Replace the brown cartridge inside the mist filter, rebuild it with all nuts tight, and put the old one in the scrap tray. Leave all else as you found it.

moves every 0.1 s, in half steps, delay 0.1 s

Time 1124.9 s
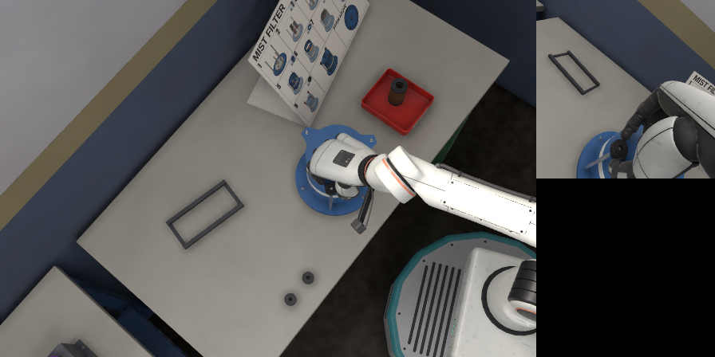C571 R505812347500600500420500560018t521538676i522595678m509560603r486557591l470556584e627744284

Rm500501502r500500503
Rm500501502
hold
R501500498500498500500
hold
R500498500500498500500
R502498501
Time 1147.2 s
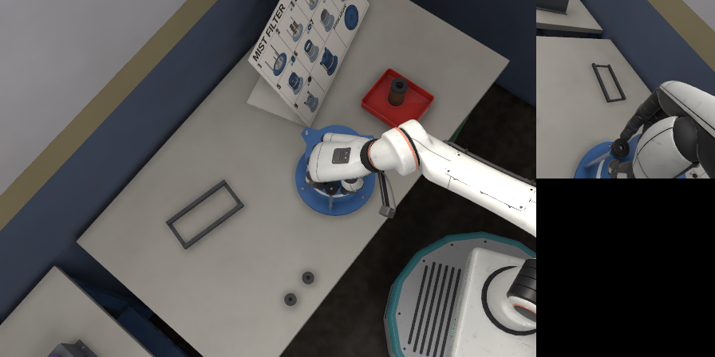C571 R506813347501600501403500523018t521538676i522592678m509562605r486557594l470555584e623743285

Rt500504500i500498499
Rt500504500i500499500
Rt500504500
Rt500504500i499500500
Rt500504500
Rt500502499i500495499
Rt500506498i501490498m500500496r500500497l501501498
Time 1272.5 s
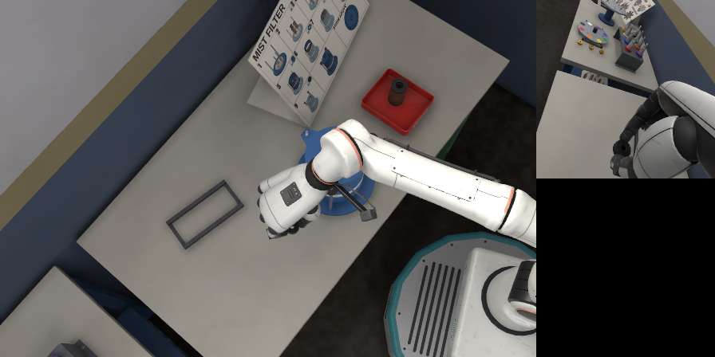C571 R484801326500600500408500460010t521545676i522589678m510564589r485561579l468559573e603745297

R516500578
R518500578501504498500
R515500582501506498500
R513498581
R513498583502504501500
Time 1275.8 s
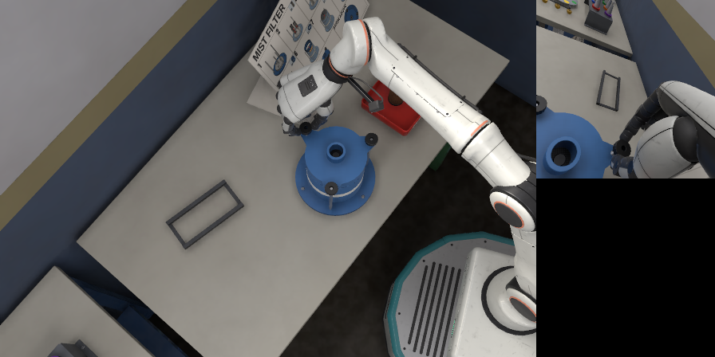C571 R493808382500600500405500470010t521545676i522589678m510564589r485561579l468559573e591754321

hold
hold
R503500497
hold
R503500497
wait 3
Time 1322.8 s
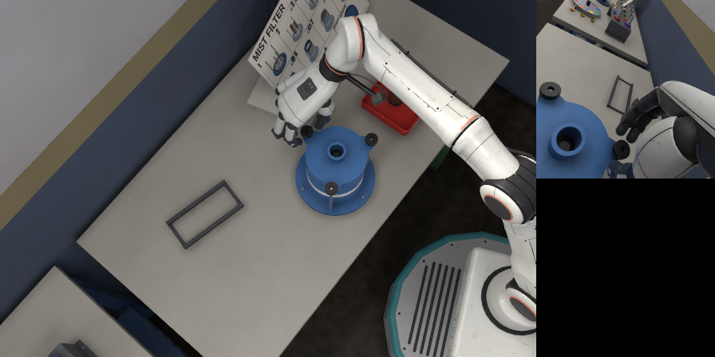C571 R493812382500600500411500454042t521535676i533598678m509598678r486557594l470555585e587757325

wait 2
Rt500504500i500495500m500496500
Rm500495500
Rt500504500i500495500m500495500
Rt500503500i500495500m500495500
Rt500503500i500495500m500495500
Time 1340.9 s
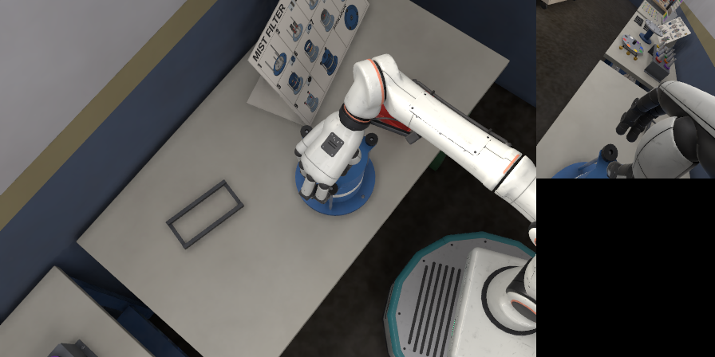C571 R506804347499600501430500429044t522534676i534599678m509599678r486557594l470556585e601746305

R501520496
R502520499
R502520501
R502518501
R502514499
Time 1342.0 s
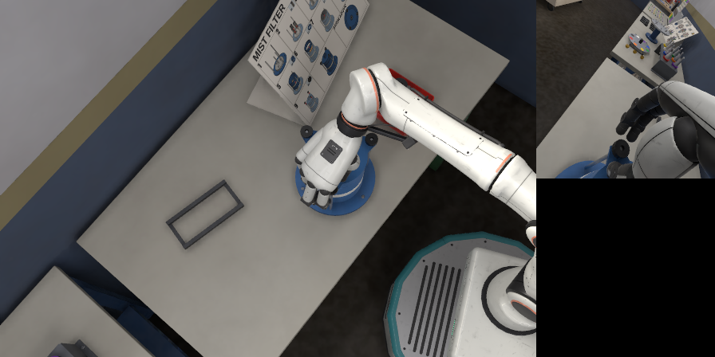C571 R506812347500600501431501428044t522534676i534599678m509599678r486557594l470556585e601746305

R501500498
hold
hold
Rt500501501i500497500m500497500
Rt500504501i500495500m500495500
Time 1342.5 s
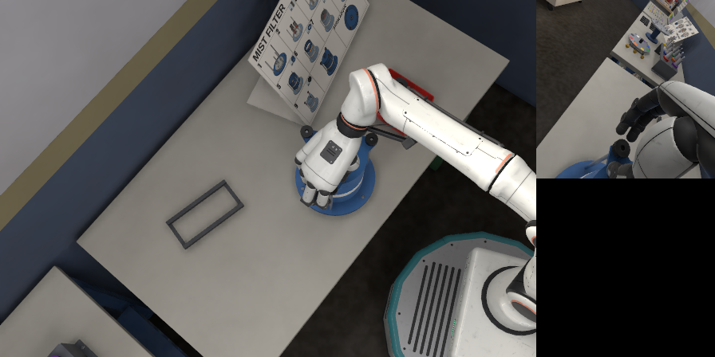C571 R506812347500600501430501428044t522534676i534599678m509599678r486557594l470556585e601746305

Rt500504500i500495500m500494500
Rt500506500i500495500m500494500
Rt500505500i500495500m500494500
Rt500504500i500495500m500494500
Rt499505500i500495500m500494500
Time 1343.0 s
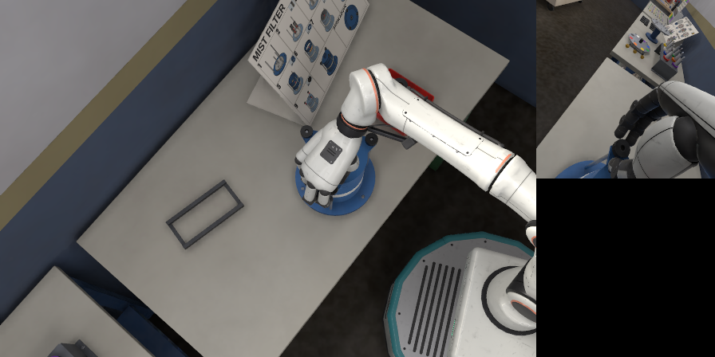C571 R506812347500600501430501428028t522541677i534590678m509590678r486557594l470556585e601746305

Rt499505500i500495500m500499500
Rt500505500i500495500m500500499
Rt500501500i500499500m500497499
Rt501514496i498494498m500490497r500500498l500500498
Rt502525492i497488496m499485495r500500496l500500496
Rt502527491i498487496m499485494r500500496l501500496
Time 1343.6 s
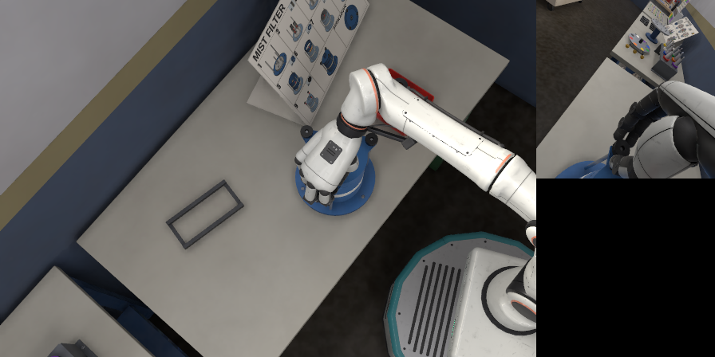C571 R506812347500600501430501428020t522545677i533586678m509588679r486557592l470556583e601746305

Ri498486496m499485494r500500496l501501496
Rt502526491r500500496l501501496
Rr500501496
Rr500501496l500501497
Rr500501496l500501497
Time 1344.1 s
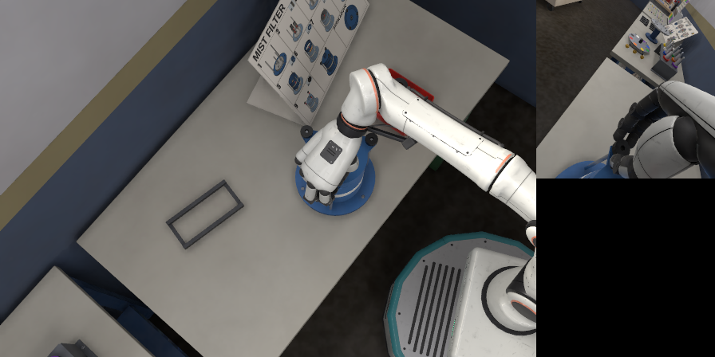C571 R506812347500600501430500428019t521546677i534586678m509587678r486557586l470557577e601746305

hold
Rr500501496l500501497
hold
R501500498
Rr499502498l500501499
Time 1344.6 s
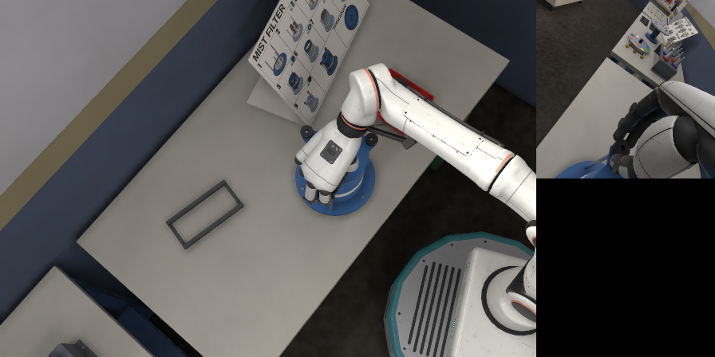C571 R506812347500600501430500428019t521546677i534585678m509587678r486559580l469559573e601746305

hold
Rt502528490i497487495m500485494
Rr500502499
hold
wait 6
R502500501500508500500
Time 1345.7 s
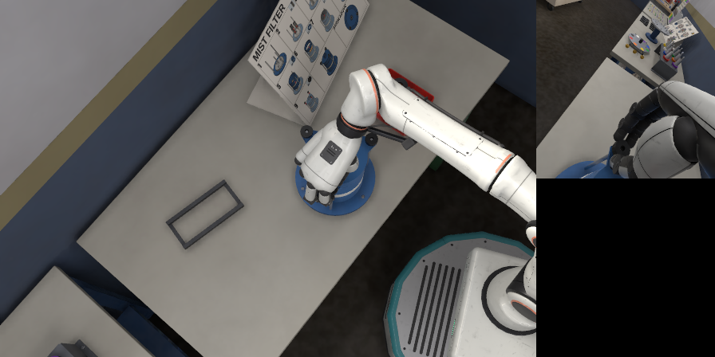C571 R506812347500600501430500428019t521545677i533585678m509587678r486561579l469560572e601746305

R502500501500516500500
R502500501500518500500t503530489i498486495
R502500501500518500500t504532489i498485495m499483493
R502500501502518501500t504533488
R501500498502518501500i497485494m498482492
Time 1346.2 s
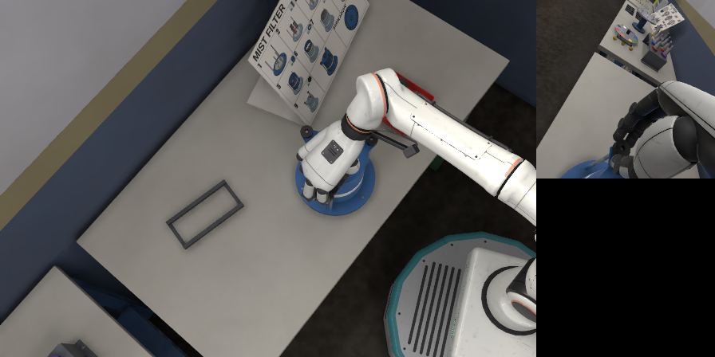C571 R506812347500600501420501440019t520546676i535585678m509587679r486561579l469560572e605745301

R502500499500518500500t505537486i496483494m498481491
R502500501500518500500t506537486
R502500501502518501500
R500500500501518502500
R500500500499518502500
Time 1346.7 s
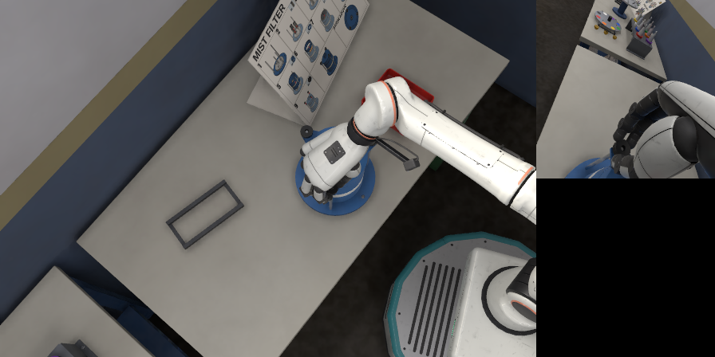C571 R506812346500600500410500456018t520546677i534585678m508586678r486561579l469560572e609744297

R502500501500518500500
R502500501502518501500
R502500501502518501500
R500500500502518501500
R500500500502518501500
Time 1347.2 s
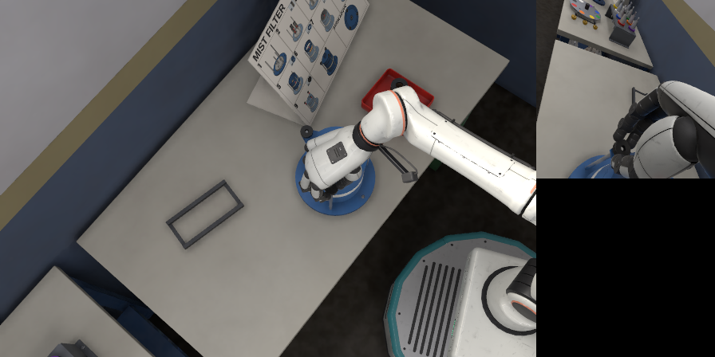C571 R506812346500600500404500472018t520546676i534585678m508586678r486561579l469560572e613743293

R502500501500516500500
R502500501500516500500
R502498501502518501500
R502498501502518501500
R502498501500518500500t507536486i496482493m500482492
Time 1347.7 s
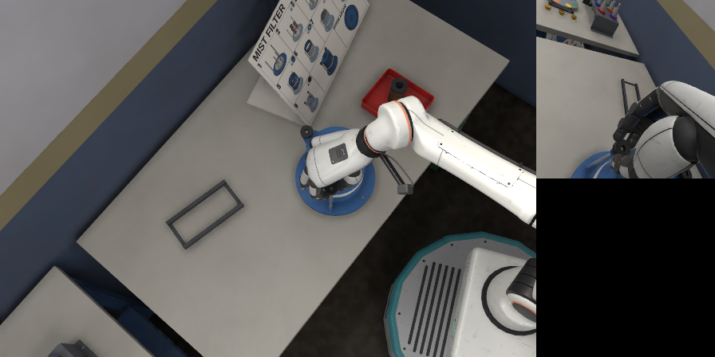C571 R506812346500600500401500488018t520547676i534585678m508586678r486561579l469560572e617743290

R500498500500518500500
R502498501502518501500
R502498501502518501500
R502498501502518501500
R502498501500518500500
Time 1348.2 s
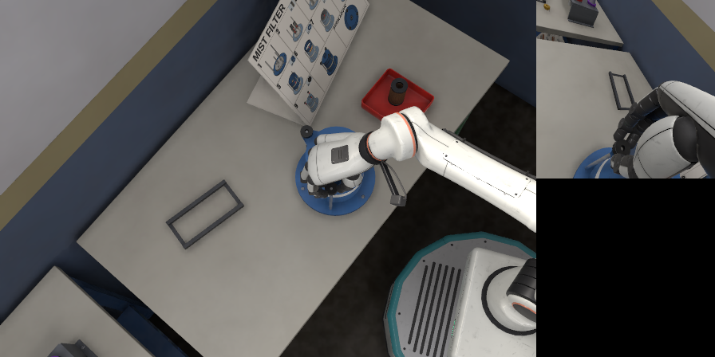C571 R506812346500600500400500506018t521547676i534586678m508586678r486561579l469560572e621743287

R502500501500518500500
R502500501500518500500
R502498501502518499500
R502498501502518499500
R502500501500518500500
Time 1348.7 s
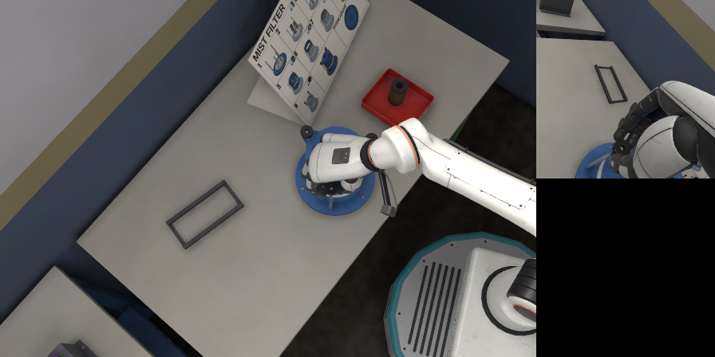C571 R506812346501600500403501523018t521547676i534586678m508586678r486561579l469560572e624743285

R502498501500518500500
R502498501502518501500
R502498501502518501500
R502498501500518500500
R501498502501516498500
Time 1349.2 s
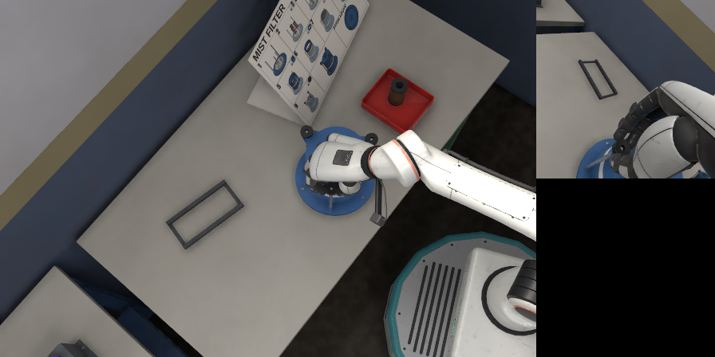C571 R505812346500600500408500540018t521547676i534586678m508586678r486561579l469560572e626744284

R502500501501516498500t504536486i497480493
R502500501500518500500
R502500501500518500500
R502498501500518500500
R502498501501518498500
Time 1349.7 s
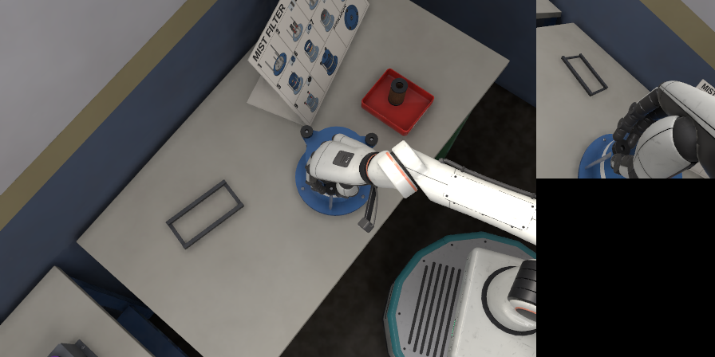C571 R505812346500600500417500555018t521547676i535585678m508586678r486561579l469560572e627744284

R501498502502518499500
R501498502500518500500
R501498502500518500500
R501498502501518498500
R504498501501518498500
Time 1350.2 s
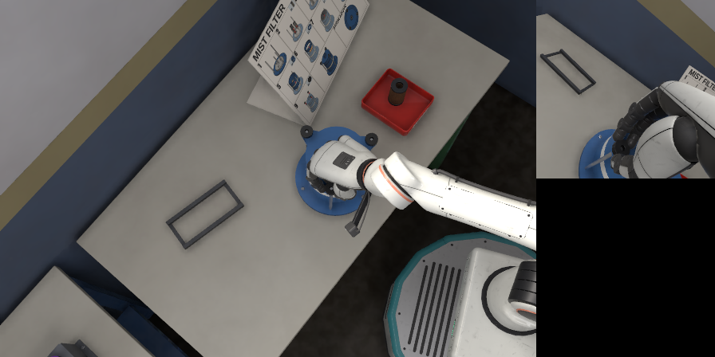C571 R505812346501600500428501569018t521546677i535585678m508586678r486561579l469560572e627744285

R504498501500518500500
R504498501500516500500
R504498501501510498500
hold
hold
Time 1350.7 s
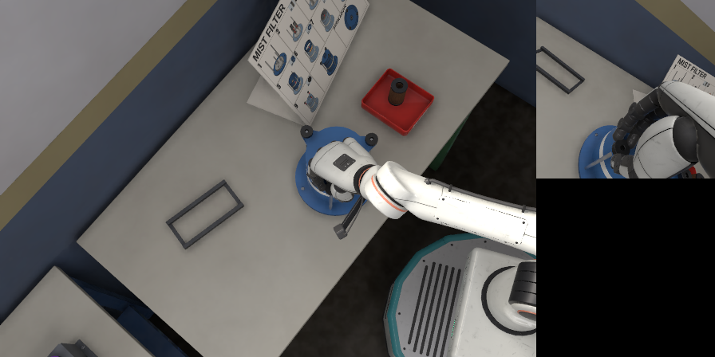C571 R505812346501600500436500577018t521547676i535585678m508586678r486562579l469560572e626744286

R503498503500506500500
R503498503500514500500
R503498503501516498500t505536486i495481492m500484493
R503500503501516498500
R503498503500518500500
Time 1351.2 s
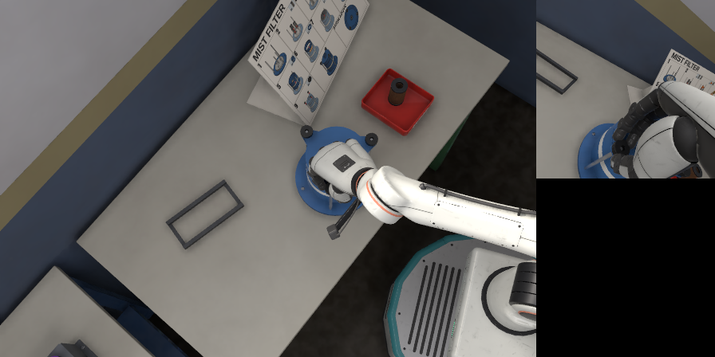C571 R505812346501600500445500584018t521546677i534585678m509586678r486562579l469560572e625743286

R503498503500518500500
R503498503501516498500
R503498503501516498500
R503498503500516500500
R503498503500516500500
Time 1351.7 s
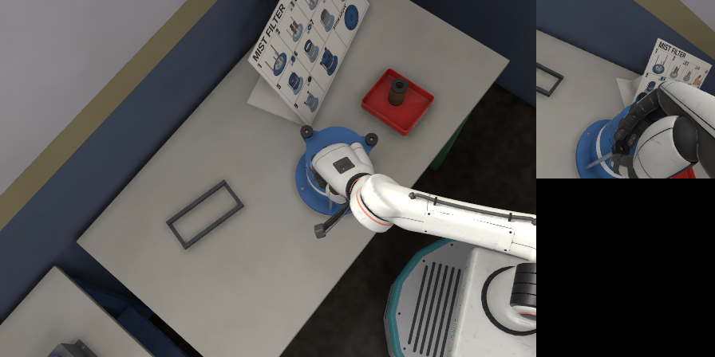C571 R505812346500600500460500591018t521546677i534585678m509586678r486562579l469560572e622743288

R503498503501516498500
R501498502501518498500
R504498501498518499500
R504498501498516499500
R504498501501516498500
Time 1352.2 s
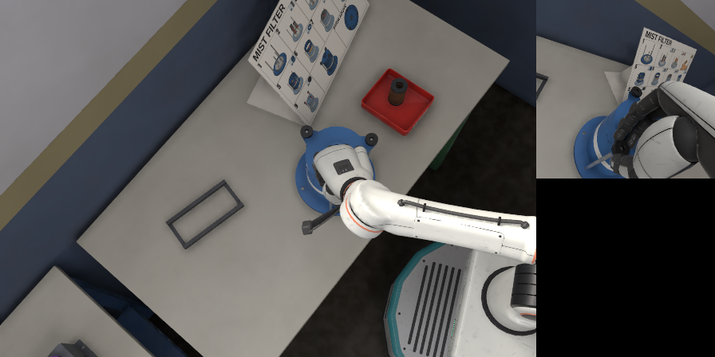C571 R505812347500600500475500597018t521546677i534585678m509586678r486562579l469560572e619743289

R504498501501516498500
R503498503498516499500
R503498503498516499500
R503498503501516498500
R504498501501518498500
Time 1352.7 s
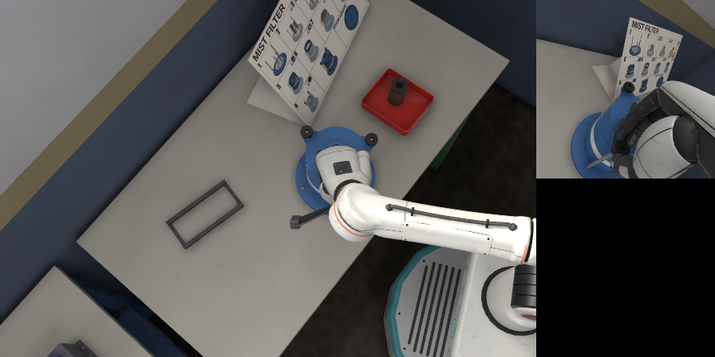C571 R505812347500600500491500600018t521546677i534585678m509586678r486562579l469560572e614743290

R504498501500518500500
R505498504500516500500
R505498504498516499500
R503500503499516498500
R504500501501518498500
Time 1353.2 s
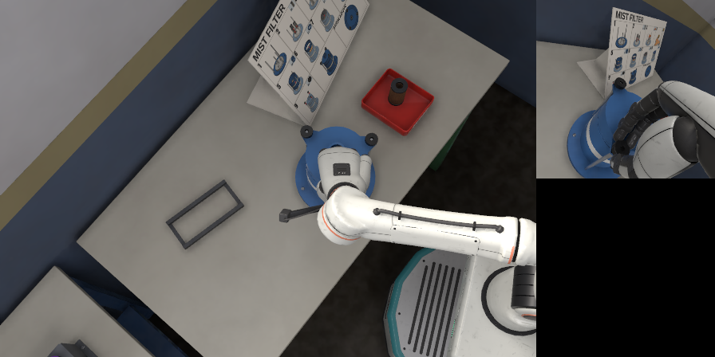C571 R505812347500600500507500600018t521546677i534585678m509585678r486562579l469560572e609744291

R506498502500518500500
R505498504498516499500
R505498504498516499500
hold
hold
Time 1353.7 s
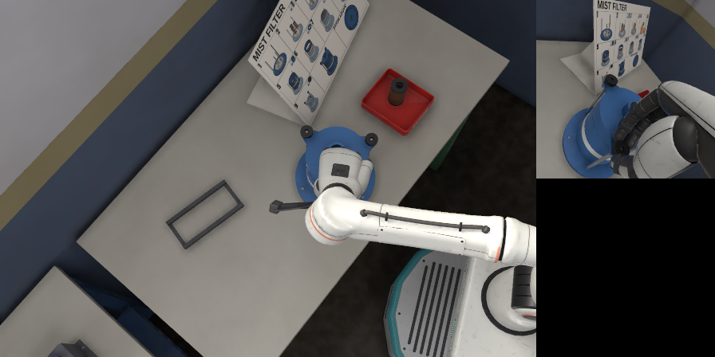C571 R505812347500600500521500598018t521546677i534585678m509585678r486562579l469560572e605744292

R504498501500500500500
hold
hold
hold
R502498501500500500500
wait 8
Rt503521493i498489496m500491496
Rt500502500i500499500m500499500
Rt500499500i500501500m500501500
Rt500499500i500502500m500501500
Rt500499500i500502500m500502500
Rt500498500i500502500m500503500
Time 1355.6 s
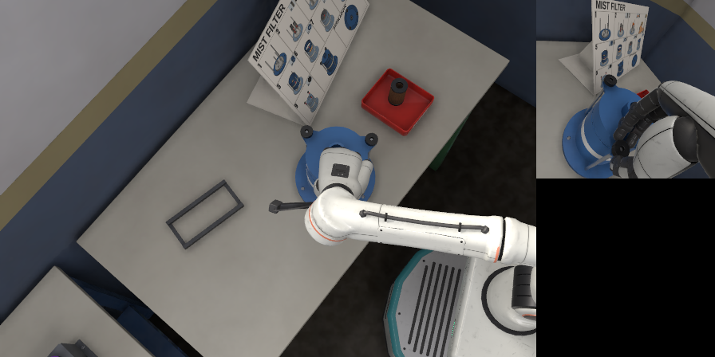C571 R505812347500600500521500598023t521543677i534588678m509588679r486562579l469560572e605744292

Rt500493500i500508500m500508500r500499502l500499502
Rt501490499i500510500m500511499r500497509l501497507
Rt501493499m500508499r500498506l500498505
Rt500497500m500503500r500497510l501497508
Rr500498507l500499506
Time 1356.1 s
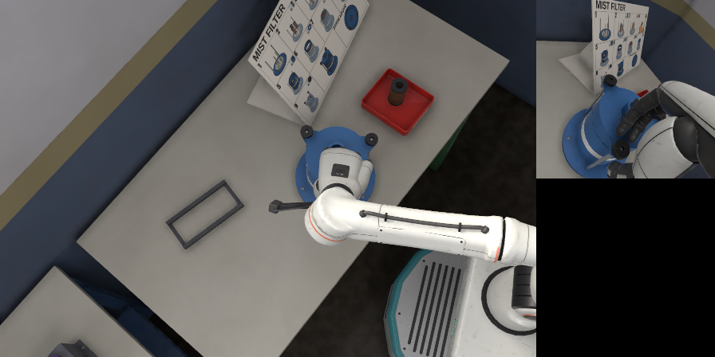C571 R505812347500600500521500598043t521534676i534598678m509599678r486559587l470557579e605744292

Rt500501500r500499506
Rr500500503l500500503
hold
hold
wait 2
R499500502499500498500
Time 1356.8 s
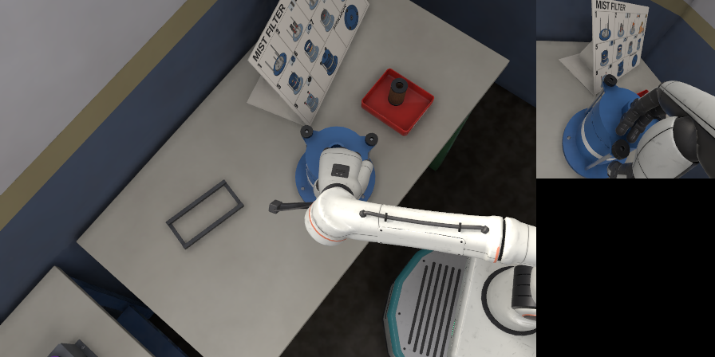C571 R505812347500600500521500598042t521535676i534598678m509598678r486557594l470556585e605744292

hold
hold
hold
R504498501500496500500
R506500502500490500500
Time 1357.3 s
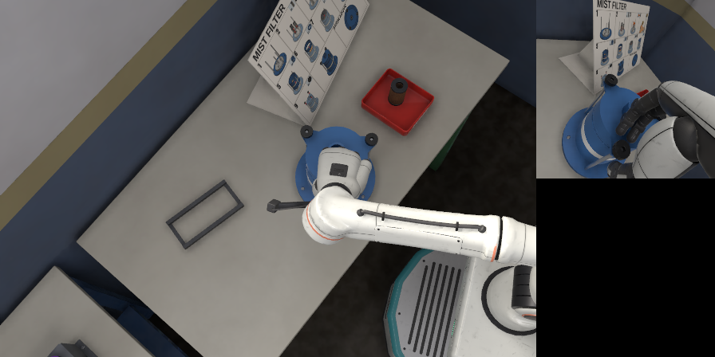C571 R504812347501600499520500598042t521535676i534598678m509598678r486557594l470556585e604744292

R506498502499484502500
R504498501499476502500
R504498499500468500500
R502498499502464501500
R502498499501464502500
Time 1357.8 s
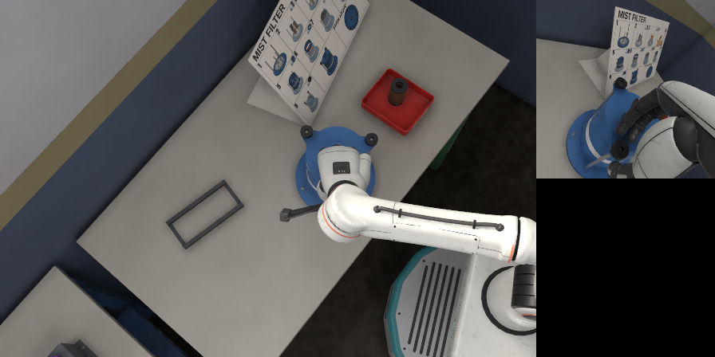C571 R505812347501600500495501600042t521535676i534598678m508598678r486557594l470556585e612743290

R502498501499464502500
R502498501499462502500
R502498499499462502500
R504498499499464502500
R504498501499464502500
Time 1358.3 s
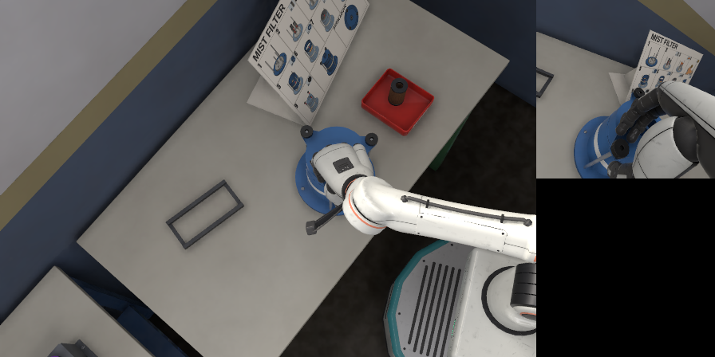C571 R505812347501600499460501592042t521535676i534598678m509598678r486557594l470556585e622743288

R504498501501464502500
R502498501501464502500
R502500501499464502500
R502498501499464502500
R502498501499462502500
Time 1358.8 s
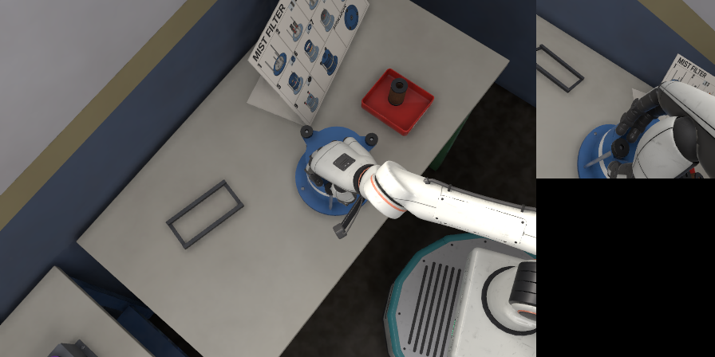C571 R506812347501600500431501572042t521535676i534598678m509598678r486557594l470556585e627744285

R502498501499464502500
R502498501499464502500
R502498501498464501500
R502498501498464501500
R502500501499464502500
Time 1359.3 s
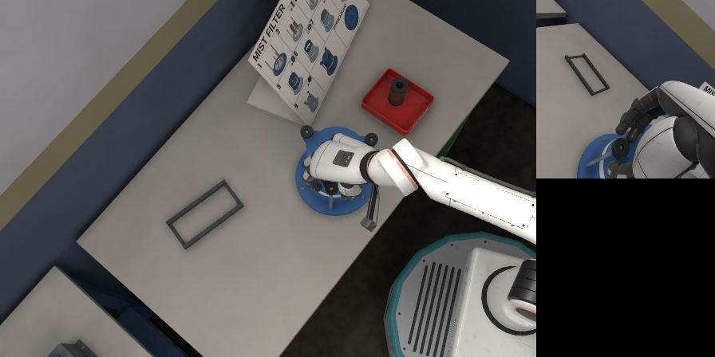C571 R506812346501600500410501543042t521535676i534598678m509598678r486557594l470556585e626744284

R502500499499464502500
R502500499498464499500
R502500501498462499500
R502498501498464501500
R502500501498464501500
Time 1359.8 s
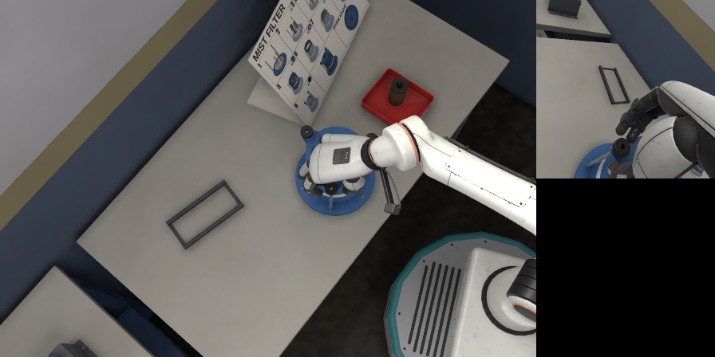C571 R506812346501600501400501509042t521535676i534598678m509598678r486557594l470556585e622743286

R502498501498464499500
R502500501498464499500
R502498501498464499500
R502500501498464499500
R502500501498462499500
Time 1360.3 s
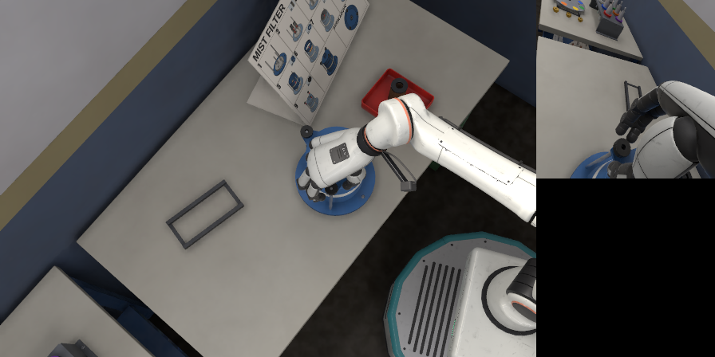C571 R507812346500600501404500474042t521535676i534598678m509598678r486557594l470556585e614743292

R502500501498462499500
R499502502498464499500
R500502500498468499500
R502500501499474498500
R502498501499480498500
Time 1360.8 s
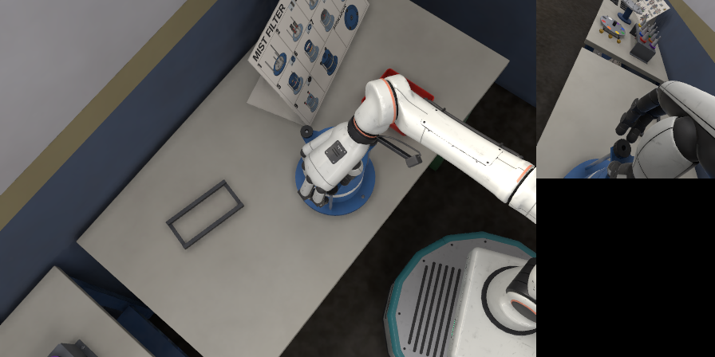C571 R507812347500600501417500444042t521535676i534598678m509598678r486557594l470556585e607745300

R502500499498488499500
R502500499
hold
R500498500501500498500
hold
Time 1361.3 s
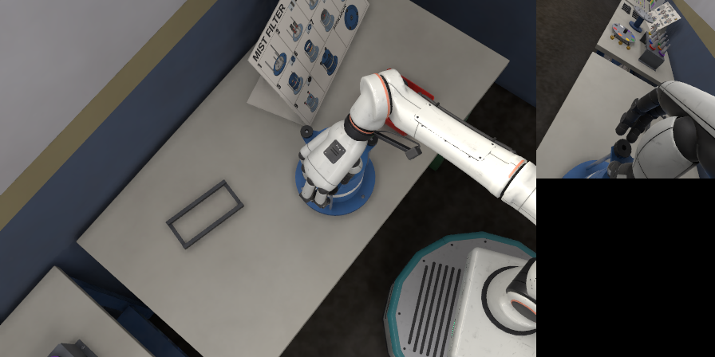C571 R507812347500600500420500440042t521535676i534598678m509598678r486557594l470556585e605745301

hold
Rt500502500i500497500m500497500
Rt500504500i500495500m500495500
Ri500495500m500494500
Rt500504500i500495500m500494500
Rt500503500i500495500m500494500
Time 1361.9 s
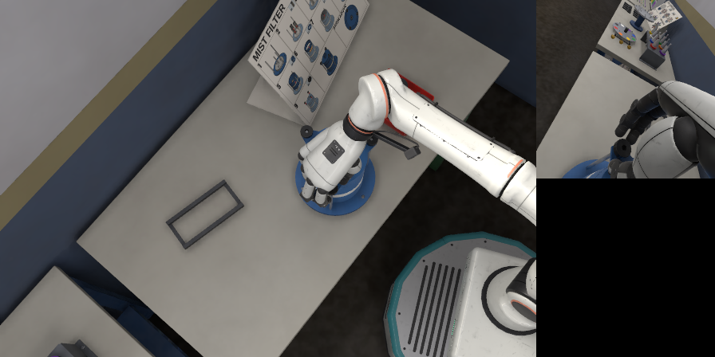C571 R507812347501600500420500440033t521539676i534593678m509592678r486557594l470556585e605745301

Rt500503500i500495500m500498500
Rt500504500i500495500m500500499
Rt500504500i500495500
Rt500504500i500494500
Rt500504500i499500500
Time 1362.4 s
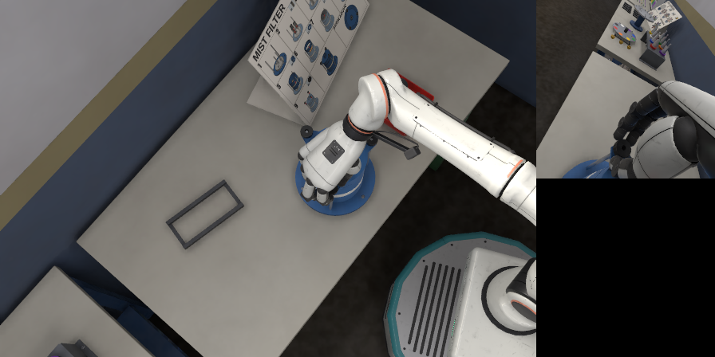C571 R507812347500600500420500440024t522544676i534587679m509591678r486557594l470556585e605745301

Rt500504500
Rt500506498i499494498m500497499l500500499
Rt501518494i498486496m500491496r500500496l500500497
Rt502524492i497482495m500487495l501500496
Ri497484495r500500496l501501496
Rr500500496l501501496
